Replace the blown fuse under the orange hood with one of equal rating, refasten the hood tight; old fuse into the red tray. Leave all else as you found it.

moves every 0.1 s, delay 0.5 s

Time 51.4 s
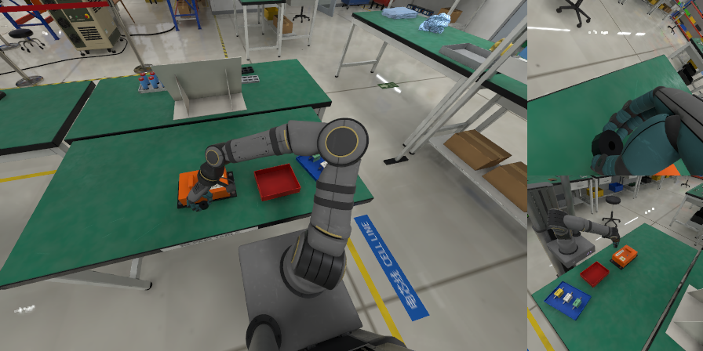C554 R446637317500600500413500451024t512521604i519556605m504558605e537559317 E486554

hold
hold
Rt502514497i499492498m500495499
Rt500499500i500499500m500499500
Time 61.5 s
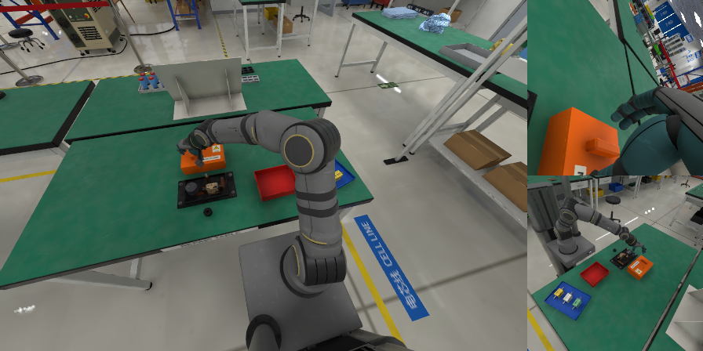C554 R431622364489597519409482537060t513503605i518576605m503577605e522550306 E486554

R521503484479521517500t500498500i500501500m500498500
R522506483480522517500t500500499i500499500m500499500
R524509481480522516500t500499500m500498500
R525514480481520515500
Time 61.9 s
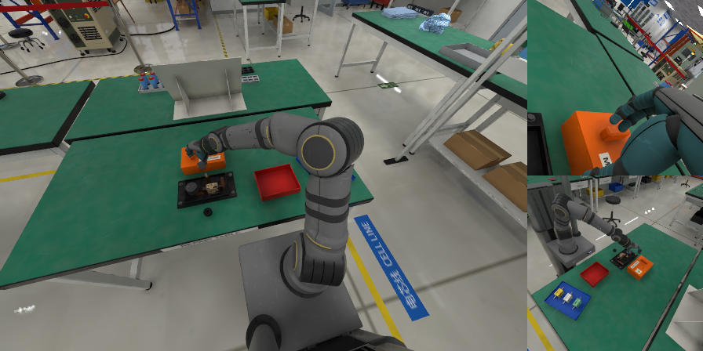C554 R437622358472596501426478564049t513509605i518570605m503572605e529547302 E486554

R526519478482518514500
R524520480485516513500
R520518483488512510500
R513513488492508506500
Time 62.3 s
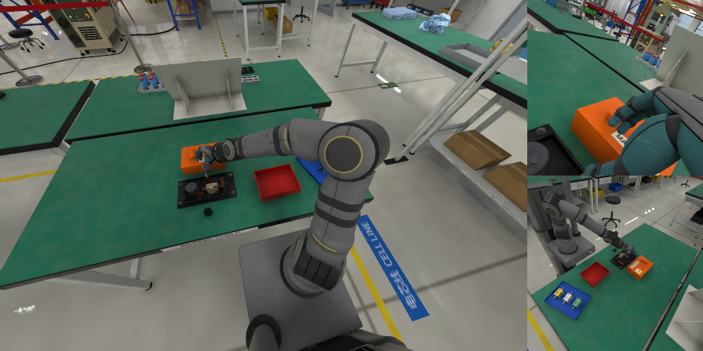C554 R443623352452587488450484585047t513510604i518569605m503570605e538546299 E486554

R507507494495504503500
hold
hold
hold
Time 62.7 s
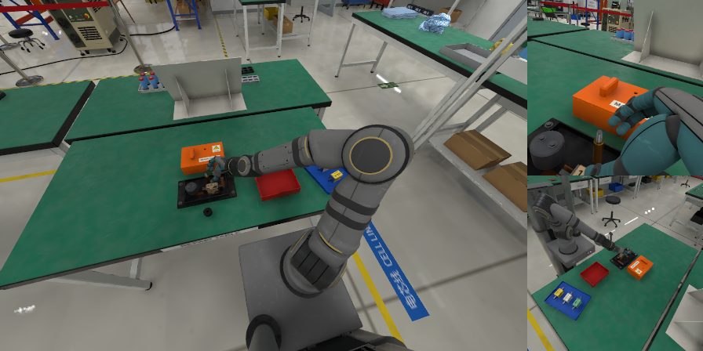C554 R451628345435574484472496596046t513510605i518569605m503569605e548549300 E486554

R497507500
R493515500
R490522499
R489523499
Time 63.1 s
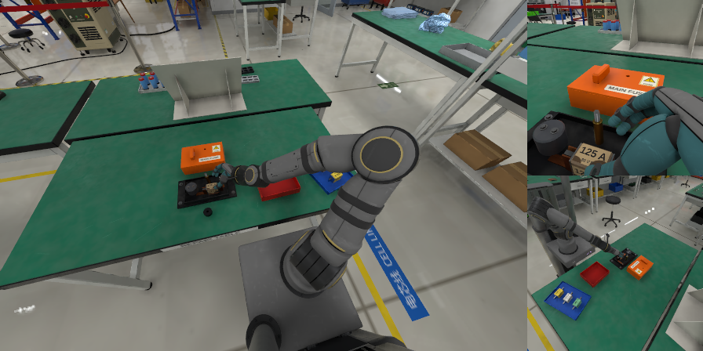C554 R454631342431571484477500597046t513510605i518569605m503569605e550550301 E486554

R490522498
R492519498
R495512499
hold
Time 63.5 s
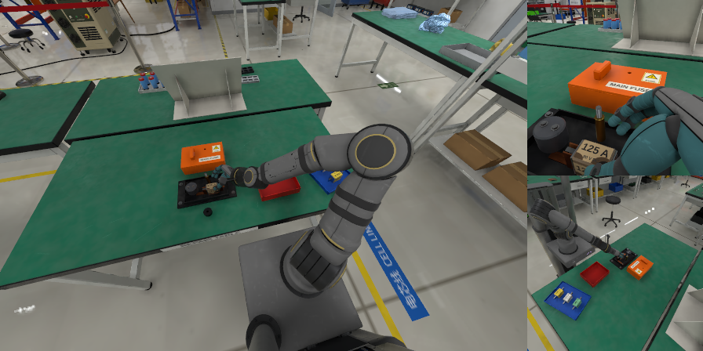C554 R452635342431571483477500597046t513510605i518569605m503569605e548552306 E486554

hold
Rt500502500i500497500m500497500
Rt500505500i500495500m500495500
Ri500495500
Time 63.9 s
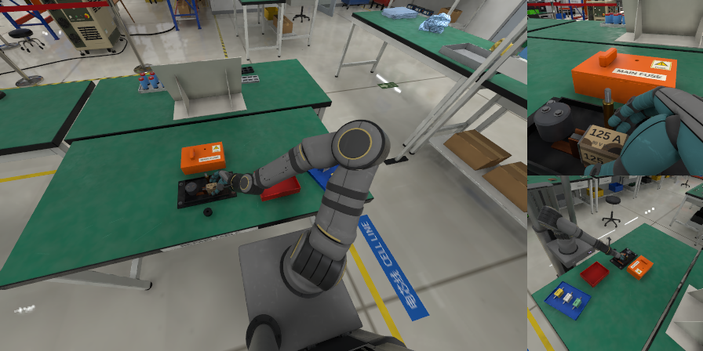C554 R448642341431571483477500597046t513510605i518569605m503569605e545557313 E486554

Rt500505500i500495500m500495500
Rt500505500i500495500m500495500
Ri500495500m500495500
Rt500505500i500495500m500495500
Rt500505500i500495500m500495500
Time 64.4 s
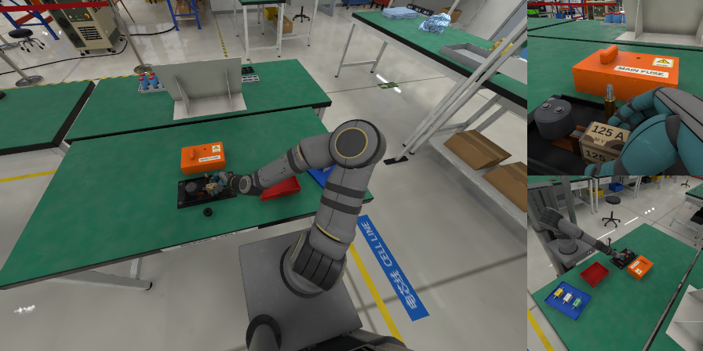C554 R448642341431571484477500597040t513513605i518566605m503566605e544557313 E486554

Rt500505500i500495500m500495500
Rt500501500i500499500m500499500
Rt501517495i500489497m500495498
Rt503533486i499479492m500490496
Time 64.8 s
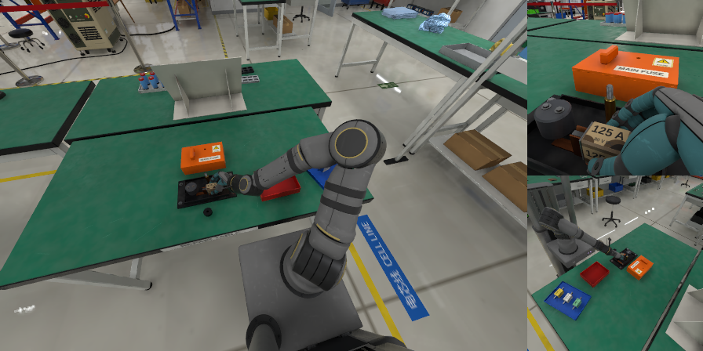C554 R448642341431571484477500597030t513518605i518560605m503560605e544557313 E486554

Rt505542476i499472487m500485493
Rt505540477
Rt506541477i500471486m501483493
R501500501
hold
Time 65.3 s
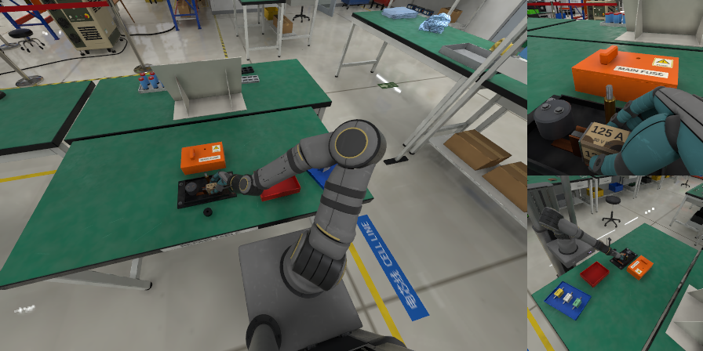C554 R448642341431571484477500597023t513521605i518557605m503557605e544557313 E486554

hold
R501494501
R501487501
R501478501
R501469501
R503461501
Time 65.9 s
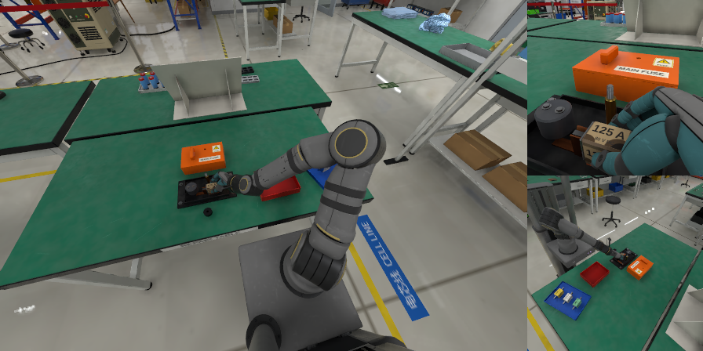C554 R448642341431571484477500597021t513523604i516557605m503557605e544557313 E486554

R508457501
R526463504
R546475506
R563487510
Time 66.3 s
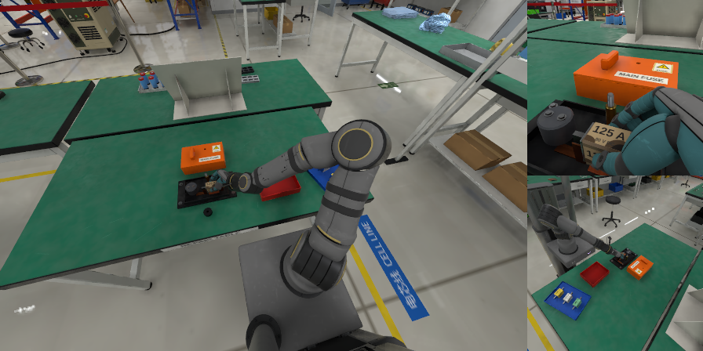C554 R448636341431571484477500597021t513523604i516556605m503557605e545553307 E486554

R571495510
R573499511
R574501511t504541477
R573503511
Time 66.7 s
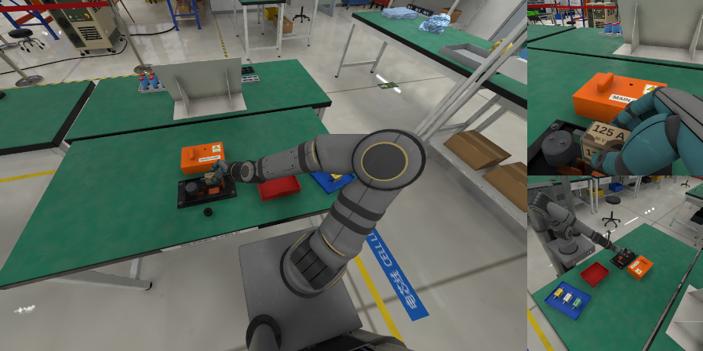C554 R456624343431571484477500597021t513523604i516556605m503556605e551547293 E486554

R571507511
R566514510
R558521509
R546523507
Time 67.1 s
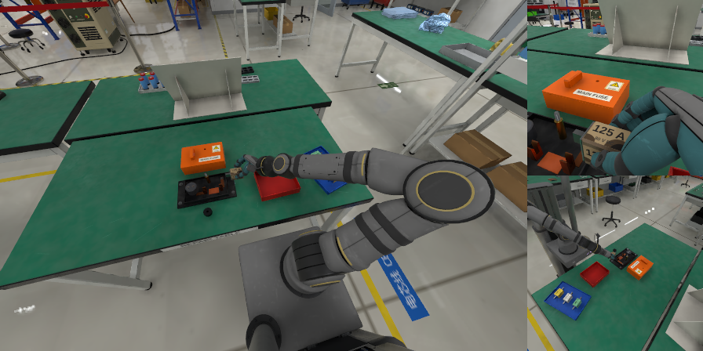C554 R480623346431571484477500597021t513523604i516556605m503556605e571555281 E486554

R533521505
R519514503
hold
hold
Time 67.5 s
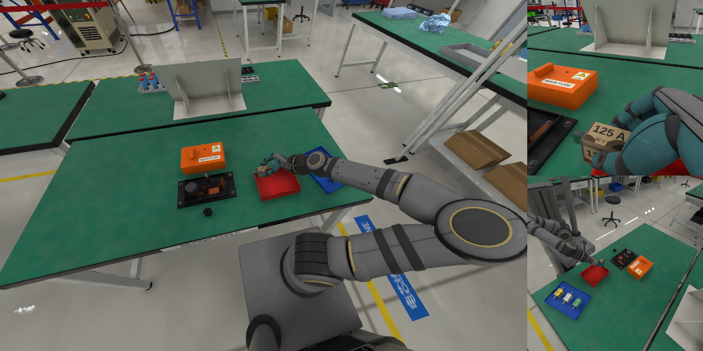C554 R501625349431571484477500597021t512523604i516556605m503557605e579563272 E486554

hold
hold
hold
hold
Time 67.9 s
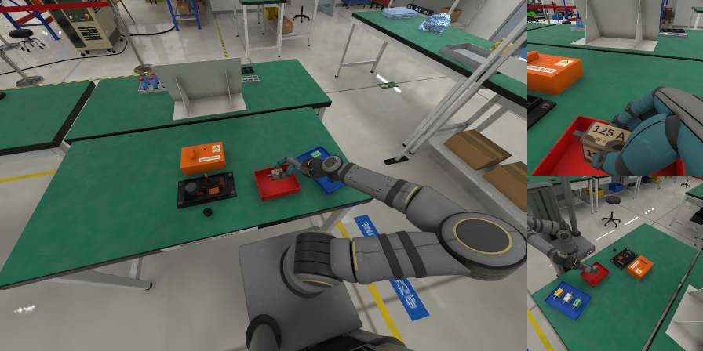C554 R512632350431570484477500597021t512523604i516556605m503557605e585570269 E486554

hold
R499499501
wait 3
R500510500
R500520500
R500525501
R500523501
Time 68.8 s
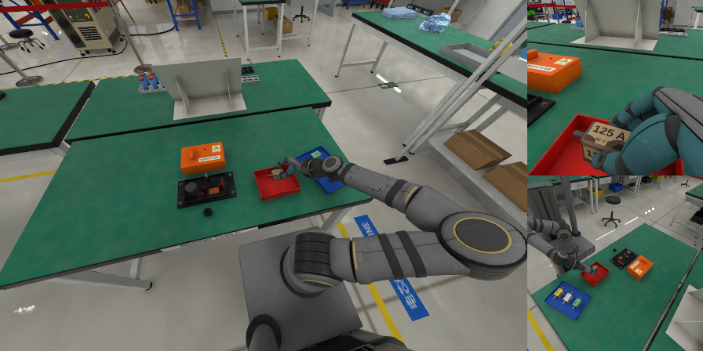C554 R512632350431571484477500597021t512523604i516556605m503557605e585570269 E486554

R500519501
R500515500
R500509500
R500504500
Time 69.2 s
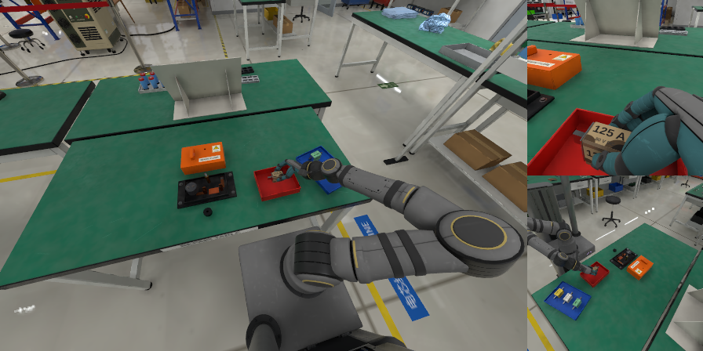C554 R512636350431571483477500597021t512523604i516556605m503557605e585571270 E486554

hold
hold
Rt503533485i501478491m501488494
Rt500512497i501492498m500496499
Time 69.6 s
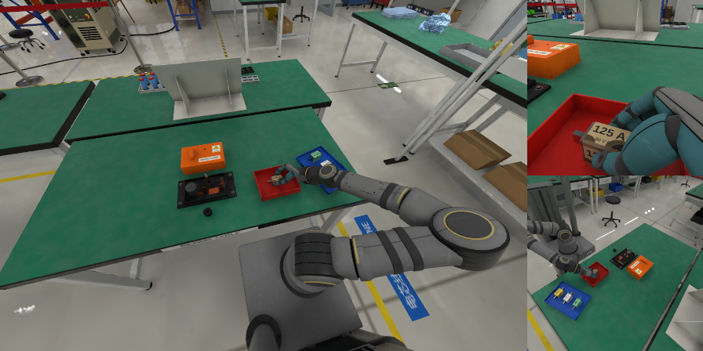C554 R512643350431570484477500597021t512523604i516556605m503557605e587575273 E486554

R500500501t500499500i499500500m500501500
Ri499501500
Rt501499500i499502500m500501500
Rt500499500i499502500m500502500
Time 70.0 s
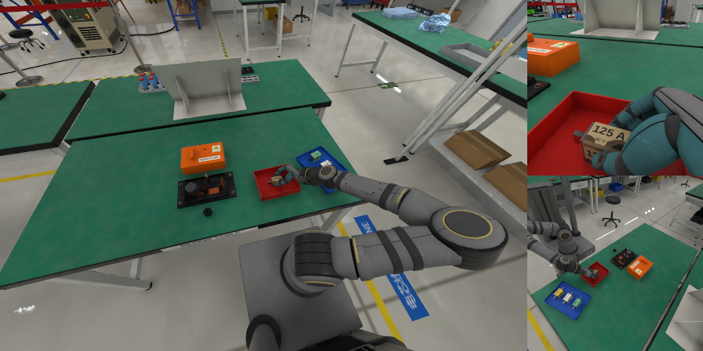C554 R512643350431571484477500597021t512522604i517556605m503557605e588576274 E486554

Rt500494500i499506500m500506500
Rt501490499i500510500m500509500
Rt501492500i501507500m500506500
Rt501497500i502503500
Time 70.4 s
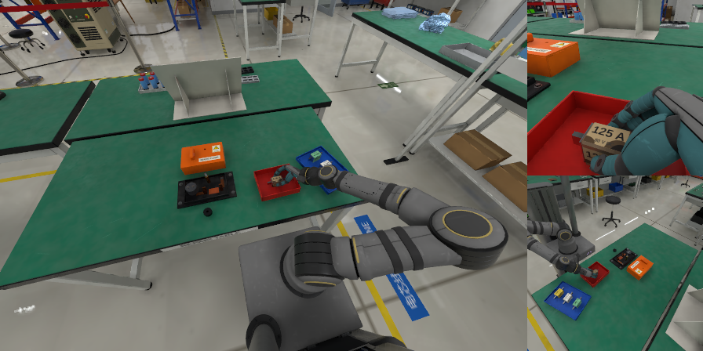C554 R512643351431571484477500597027t512519605i517559605m503559606e588576274 E486554

R500498500
R502487501i501499500
R505473502t500501500
R510456504501499499500
R517446506
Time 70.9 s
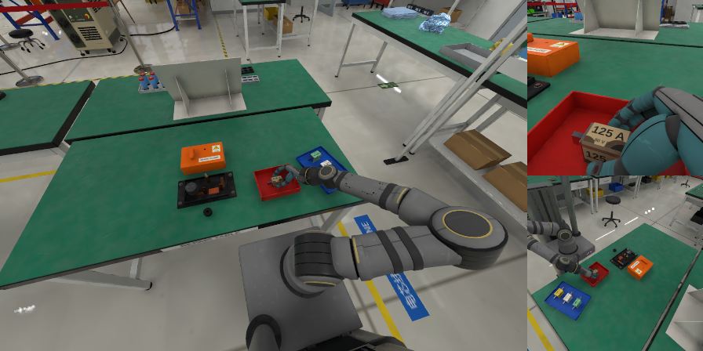C554 R512643351431571484477500597043t513511604i517567605m503566606e588576274 E486554

R532451512502496496500
R547463519503494493500
R560478525504492490500
R566489527504491489500e507510514
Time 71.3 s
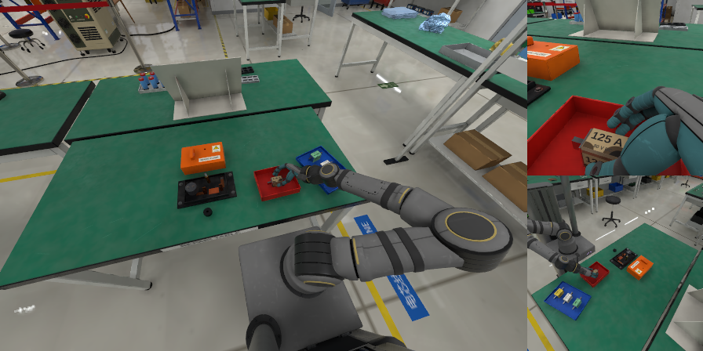C554 R513638351431571484477500597042t513512605i518566605m503566606e586572270 E486554

R568495527504490488500
R568498528504490488500
R567499528505491488500
R566502527505491488500
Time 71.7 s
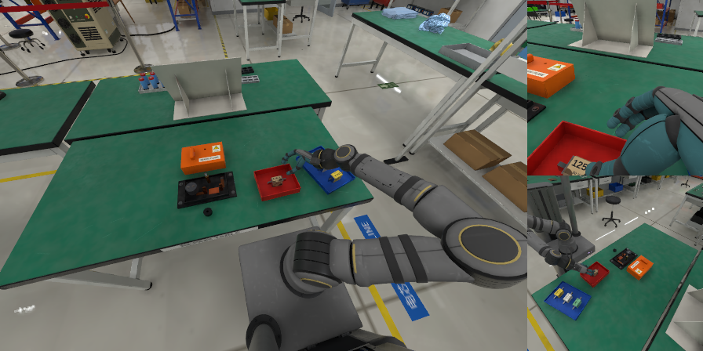C554 R525622355436575483472499596041t513512605i518566605m503566606e583569266 E486554

R562509525504492488500
R555517522504493489500
R542521518503494492500
R530520513502496494500
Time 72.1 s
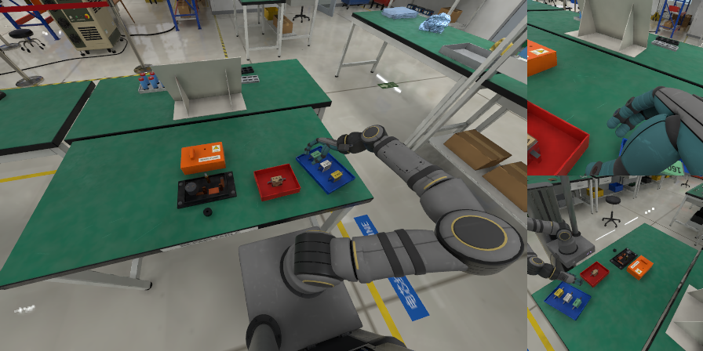C554 R546620363448583480462498593041t513512605i518566605m503566606e586572272 E486554

R517514508
hold
hold
hold
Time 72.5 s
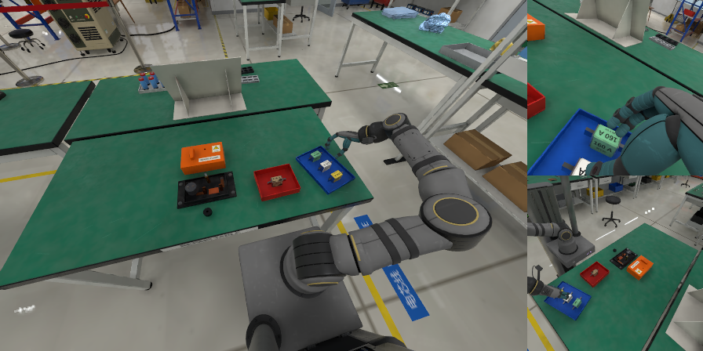C554 R568623372461590480453499588041t513512605i518566605m503566606e587577282 E486554

hold
R497501500498500503500
R495504499496500508500
R491507498492500513500
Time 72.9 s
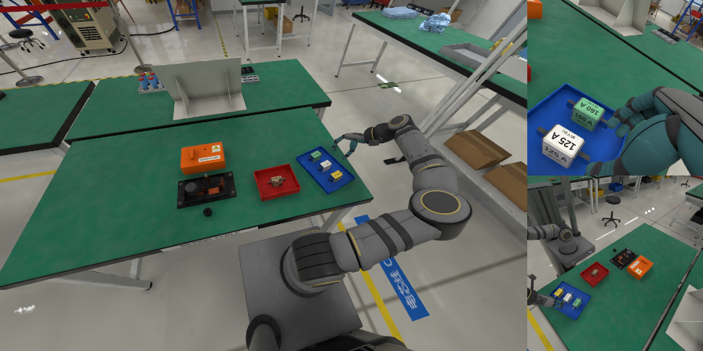C554 R576629375466592480450500587041t513512605i518566605m503566606e588581287 E486554

R489509497490500517500
R488509497489500518500e503523513
R489510497490500518500e503525512
R491508498492500514500
R493506499494500511500
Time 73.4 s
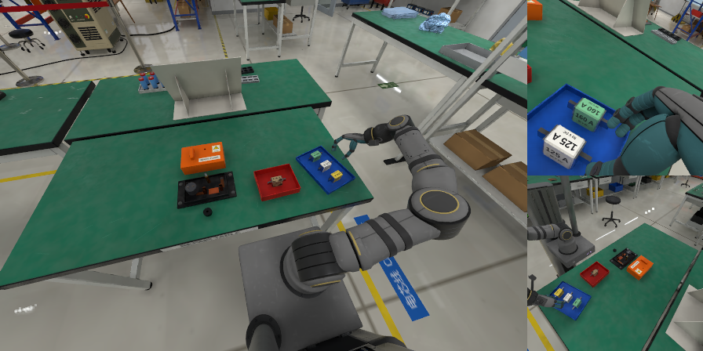C554 R575629375462590478450500587041t513512605i518566605m503566606e588583289 E486554

hold
hold
R499500500
hold
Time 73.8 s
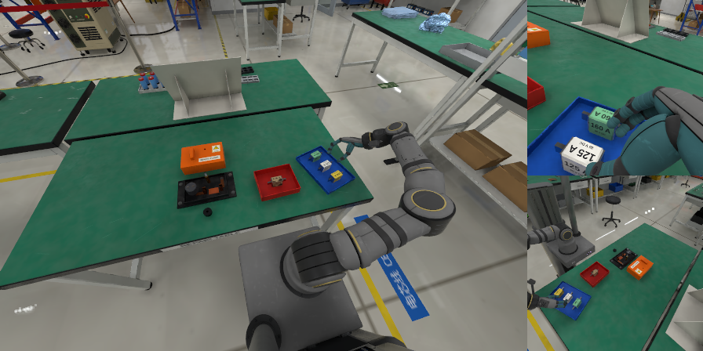C554 R571632373444576468450500587041t513512605i518566605m503566606e589591293 E486554

hold
R495510498
R491520496
R489527494
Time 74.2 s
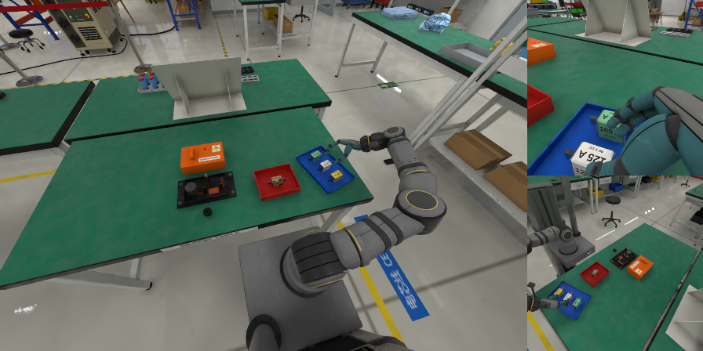C554 R569633373439571465450500587041t513512605i518566605m503566606e589593294 E486554

R490526495500501500500
R493518496
hold
hold
Rt500503500i500497500m500497500
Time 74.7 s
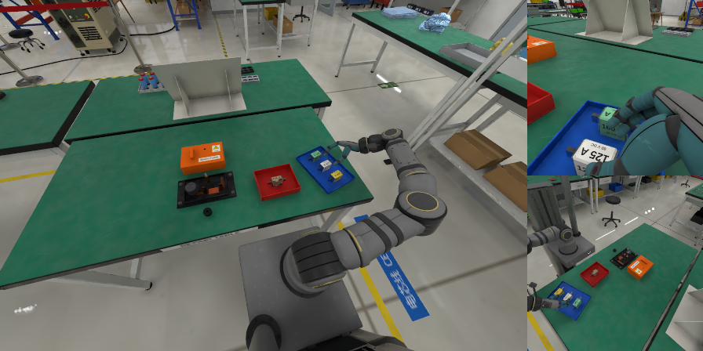C554 R568636372439571465450500587041t513512605i518566605m503566606e589593293 E486554

Rt500505500i500495500m500494500
Ri500495500
Rt500505500i500495500m500494500
Rt500504500i500495500m500494500
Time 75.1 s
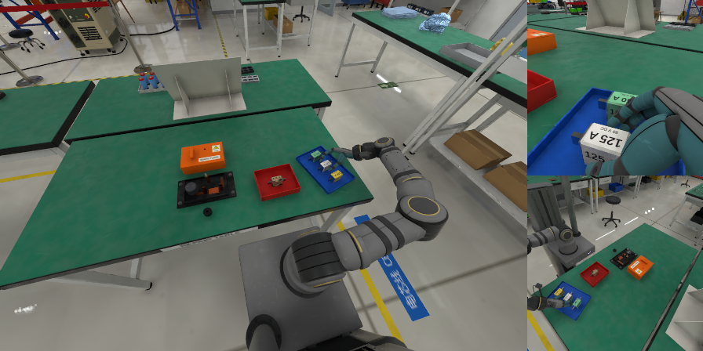C554 R565643371439571465451500587041t513512605i518566605m503566606e590595291 E486554

Rt500504500i500495500m500494500
Rt500504500i500494500m500499500
Rt499500500i500494500
Rt500506499i500496499m500496499
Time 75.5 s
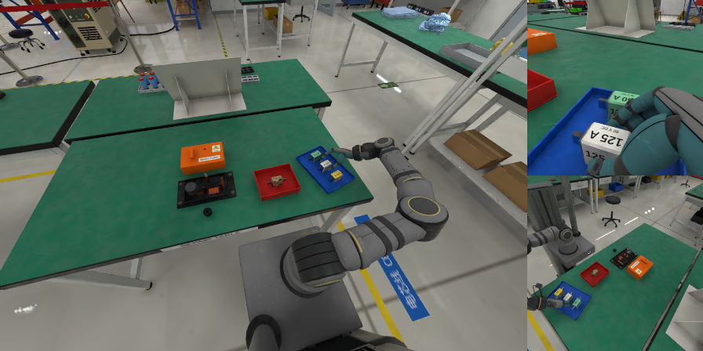C554 R566643371439571465451500587031t513517605i518561605m503560606e590595291 E486554

Rt501516496i499491497m501493498
Rt502526491i499486494m501490496
Rt502527490i499485494
Ri500484494m500490496
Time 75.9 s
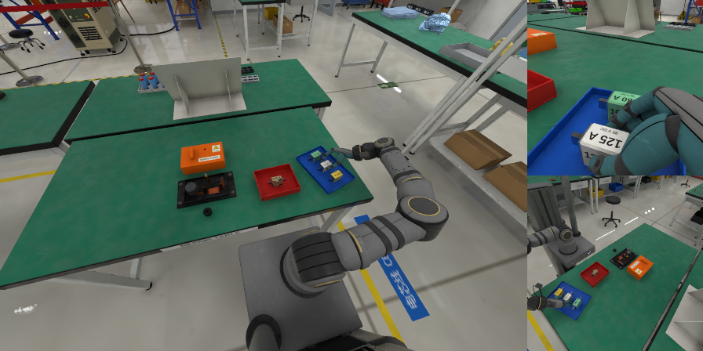C554 R566643371439571465451500587026t513519605i518557606m503558606e590595291 E486554

hold
hold
Rt503526491
hold
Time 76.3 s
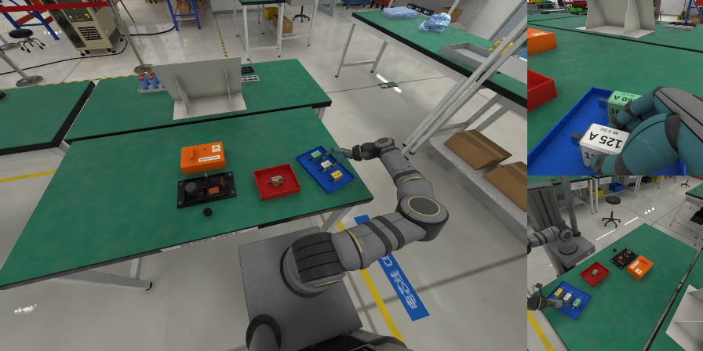C554 R566643370439571465451500587022t513521604i517556605m504556605e590595291 E486554

hold
R500486501
R499471501
R496455500
R489449497e498477491
R472455493500502500500
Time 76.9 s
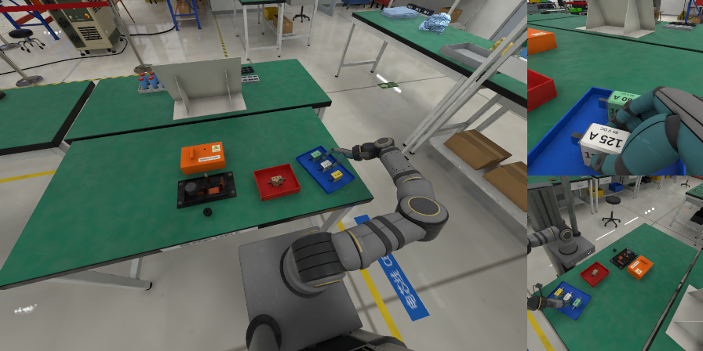C554 R566643370439571465451500587022t513521604i519555605m503556605e590595291 E486554

R453466488500504501500
R437481484500505501500
R429492482500506500500
R425498481499506500500
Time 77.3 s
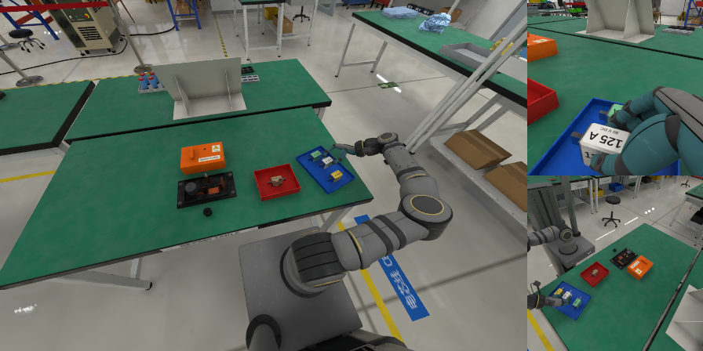C554 R565633370439571465451500587022t513521604i519555605m503556605e590589289 E486554

R425500480500506500500e493481483
R425500480500506501500
R425500481500506501500
R424499481500506501500
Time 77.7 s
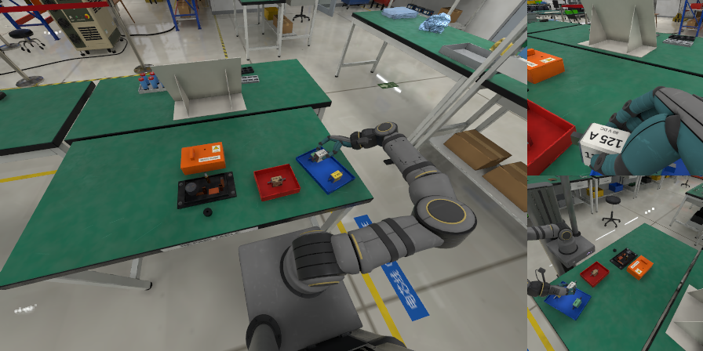C554 R549622367437571468454500589022t513521604i519555605m503556605e589580281 E486554

R424500481500506501500
R425500480500506500500
R425500481500506500500
R425499481500506500500
